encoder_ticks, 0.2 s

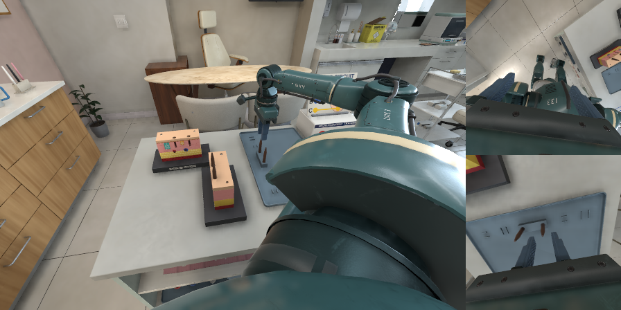R joints 82 92 -85 85 -89 87 -56, 354 -595 990, 0 0 -100, 75 -66 0, 32. L joints 153 33 -93 94 -31 115 -107, 257 131 1387, 0 0 -100, 0 -100 0, 110. Torso joints 438. Base. Head -52 40. Camera 82 -67 1376, 47 -60 -64, -79 -62 0
2981,3095,1081,3016,1032,3038,1413,32,3794,2427,994,3117,1695,3352,836,110,438,0,0,2048,1457,2502

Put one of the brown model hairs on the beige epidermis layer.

2978,3095,1079,3017,1032,3033,1413,32,3794,2427,994,3117,1695,3352,836,110,438,0,0,2048,1457,2502
